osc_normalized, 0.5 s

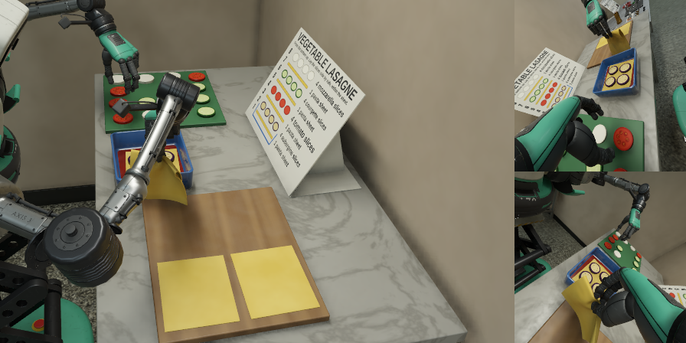R 442 -89 139, -1 -1 -100, -12 99 -1, 0, tips 18 38 123, 24 54 124, 6 46 125, -10 43 56, -22 42 51. L 399 302 123, 1 -1 -100, -57 82 -1, 61, tips 15 -8 124, 24 -85 125, 6 -85 125, -10 -40 66, -21 -40 59. Base. Camera 317 -1045 771, 28 77 -57, 95 -30 6

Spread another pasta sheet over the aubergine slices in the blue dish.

[-0.001, 0.085, -0.041, 0.000, 0.001, 0.048, 1.00, 0.000, 0.000, 0.000, 0.000, 0.000, 0.000, 0.000, 0.000, 0.000, 0.000, 0.000, 0.000, 0.000, 0.000, 0.000, 0.000, 0.000, 0.000, 0.000, 0.000, 0.000, -0.28, 0.000, 0.000, 0.000, 0.000, 0.000, 0.000, 0.000, 0.000, 0.000, 0.000, 0.000, 0.000, 0.000, 0.000, 0.000, 0.000, 0.000, 0.000]
